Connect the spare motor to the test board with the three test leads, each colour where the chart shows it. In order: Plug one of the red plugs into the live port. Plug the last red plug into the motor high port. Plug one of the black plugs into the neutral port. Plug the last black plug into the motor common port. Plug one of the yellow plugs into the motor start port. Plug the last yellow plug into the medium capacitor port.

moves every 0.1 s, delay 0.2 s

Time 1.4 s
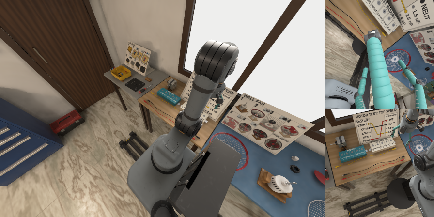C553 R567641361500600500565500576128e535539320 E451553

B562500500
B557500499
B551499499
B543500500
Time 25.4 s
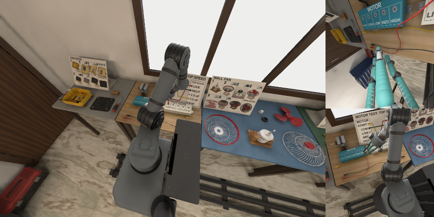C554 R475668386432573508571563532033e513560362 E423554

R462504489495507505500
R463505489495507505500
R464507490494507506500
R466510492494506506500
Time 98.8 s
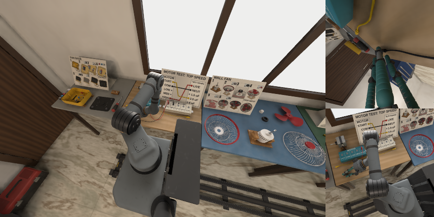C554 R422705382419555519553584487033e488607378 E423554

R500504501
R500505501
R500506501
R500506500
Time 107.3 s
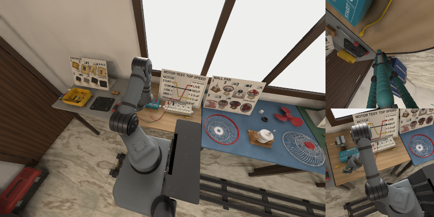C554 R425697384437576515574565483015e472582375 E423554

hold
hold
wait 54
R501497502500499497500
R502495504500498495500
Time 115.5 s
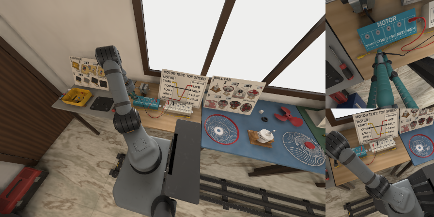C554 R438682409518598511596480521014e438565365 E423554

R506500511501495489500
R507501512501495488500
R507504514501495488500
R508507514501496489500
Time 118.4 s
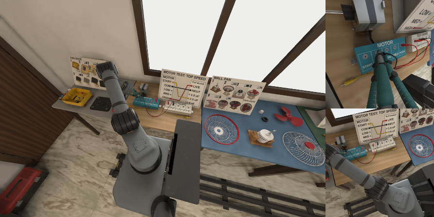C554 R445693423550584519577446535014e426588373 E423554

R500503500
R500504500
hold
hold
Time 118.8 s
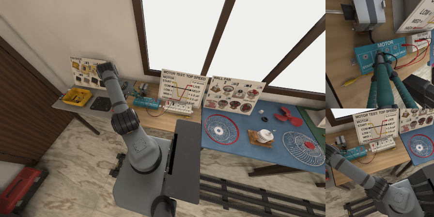C554 R445694423550584519577446535014e426589373 E423554

hold
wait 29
R500502501
R500503501
R500505501
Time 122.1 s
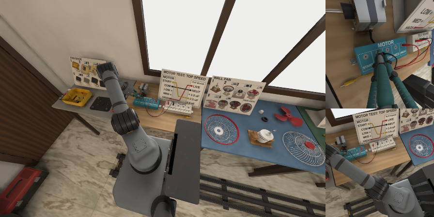C554 R445694423550584519577446535014e426589373 E423554

R499506501
R500505501
R500506501
R500507501
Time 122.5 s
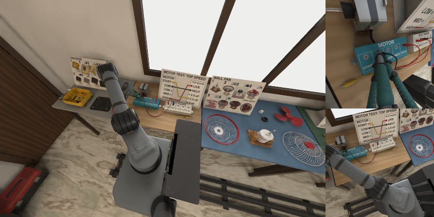C554 R445695423551584519577446534014e425590374 E423554

R500507501
R500508501
R499507500
hold
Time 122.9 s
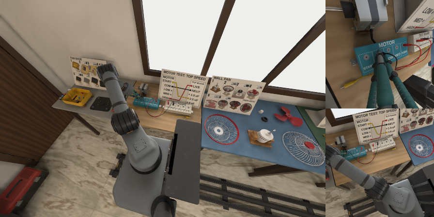C554 R445696423551584519576446534014e425591374 E423554

hold
hold
hold
hold
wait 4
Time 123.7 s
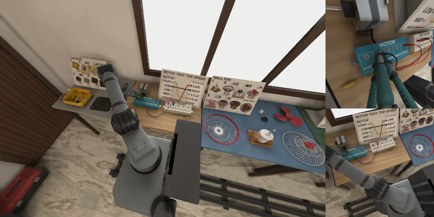C554 R445697423551584520576445534014e425591374 E423554

hold
R500504501
R500502501
R500501501
R500500501
R500499501
R500498501
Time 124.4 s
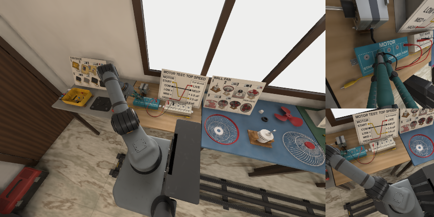C554 R445697423551584519577446535015e425591374 E423554

hold
hold
hold
hold
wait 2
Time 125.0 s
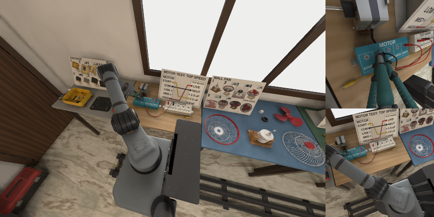C554 R445697423550585519577447535015e426590374 E423554

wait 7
R500498501501500499514
R500498501501500499507
hold
R500500499
R499499499500500500504
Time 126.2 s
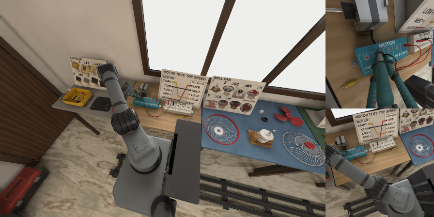C554 R445696423551584520577446534022e426590374 E423554

R497497498
R496492497500500500511
R494485497
R491480497
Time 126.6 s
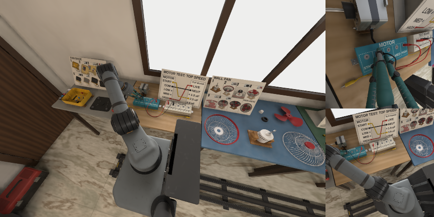C554 R444695423551584520577446534027e425590373 E423554

R488477497
R490480497
R495490499
R499498500
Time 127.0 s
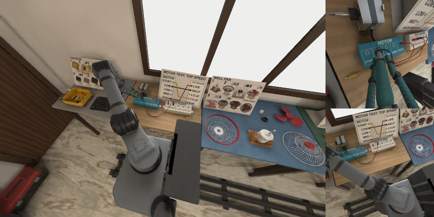C554 R440685421550584520577446534033e423583369 E423554

hold
hold
R497498498500501503500
R492495496500503506500
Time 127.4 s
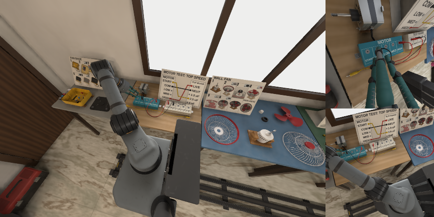C554 R439685421551584520577446534033e423583369 E423554

R489493494501505510500
R486491493502506512500
R486490492501506513500
R487491492501507514500
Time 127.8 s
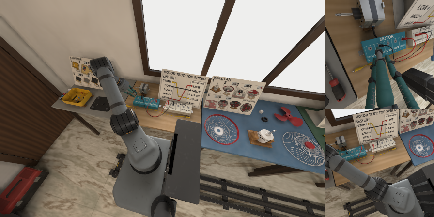C554 R436683419542589518584454530033e425579368 E423554

R488494492501507514500
R489497492501506514500
R489499492501506514500
R490500493500507514500
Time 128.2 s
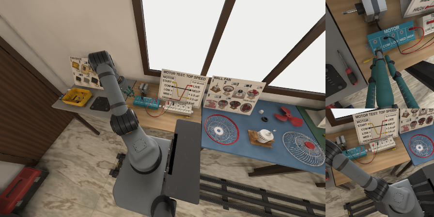C554 R429679415523596517595474519033e431568364 E423554

R491501494500507514500
R492501495501506514500
R492502494501506514500
R492502493501507514500
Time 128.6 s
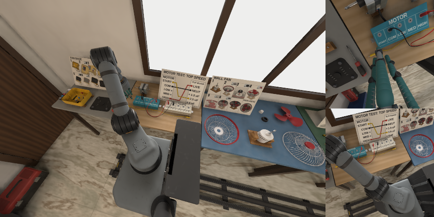C554 R425679412505598517599494509033e437563363 E423554

R492503494501507514500
R493503495501506513500
R496503497500503508500
hold
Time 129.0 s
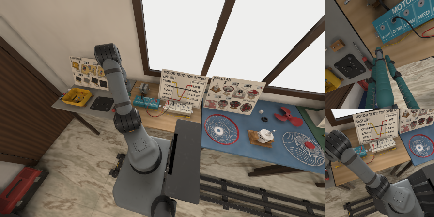C554 R422680410489598519599511500033e441561363 E423554

R499500500e498502498
hold
R499500499500500500500e494502495
hold
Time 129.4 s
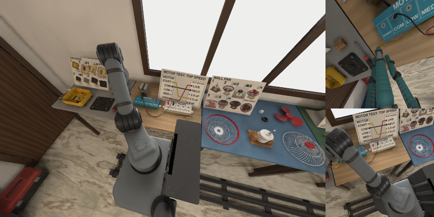C554 R421680410485597519599516499033e443561363 E423554

R499501499500501502492e496503495
R496503497501503507500
R494504495501505511500
R495504496501506512500
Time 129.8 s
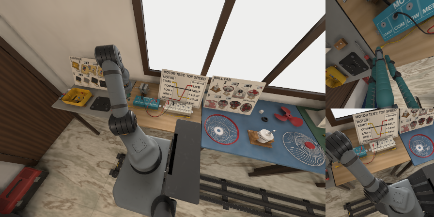C554 R420681409480596520598521496028e442562361 E423554

R495504497501507513500
R495505498502507514500
R495505499502506514500
R497505499502506513500
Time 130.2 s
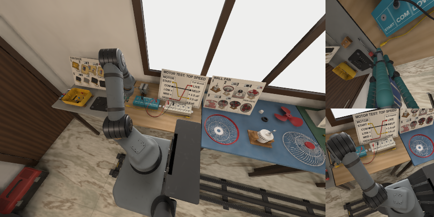C554 R418683408464590524591540487025e446566360 E423554

R498506500502506513500
R497507500502507513500
R497507500501507513500
R497508501501506513500
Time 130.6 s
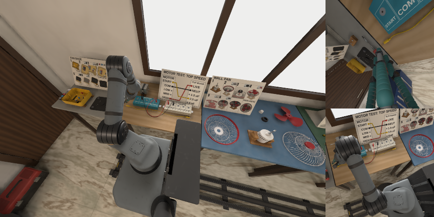C554 R416686407450581531580557480025e451573359 E423554

R498510501502506514500
R498512501502507514500
R498513500502507513500
R498513500501506513500
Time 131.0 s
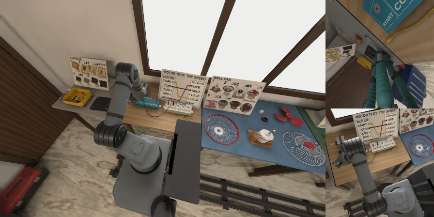C554 R415690408439570537566571475025e456581361 E423554

R498515501501506512500
R499520502501504509500
R499523503501502505500
R499522504
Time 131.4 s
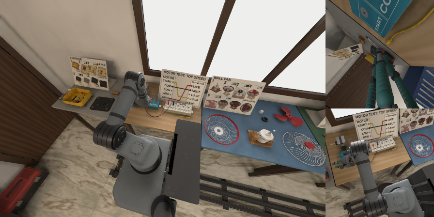C554 R415696408431558544550582471025e462594363 E423554

R500517504500501501500
R501508502
R500502500
R500500499500500499500
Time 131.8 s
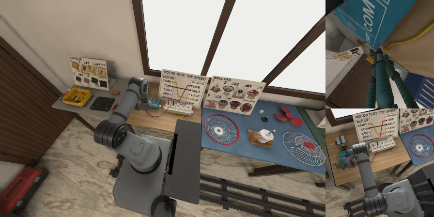C554 R415704410429555545546584471025e464606366 E423554

hold
hold
R500503500
R500505500
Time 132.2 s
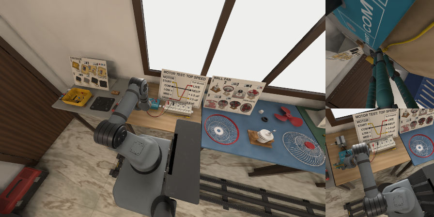C554 R415704410430555545546584471025e464606366 E423554

R500506500
R500506500
R501505500
R501504498
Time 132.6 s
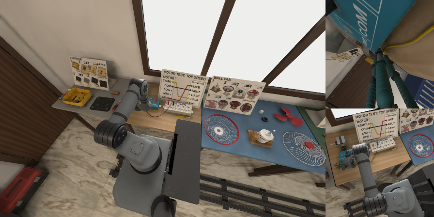C554 R415707410430555545547584471025e464609366 E423554

R499503496
R498502494
R498501492
R498501492
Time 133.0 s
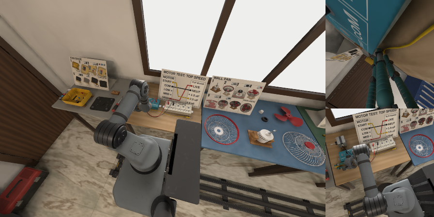C554 R414708408430555545546584471025e464610366 E423554

R499501495
hold
hold
hold
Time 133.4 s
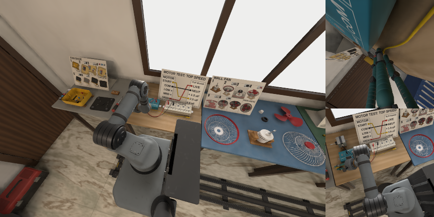C554 R414708406430555545546584471025e464609365 E423554

R500500499500495500500
R500500499499491500500
R502501501499489500500
R503501502500488500500
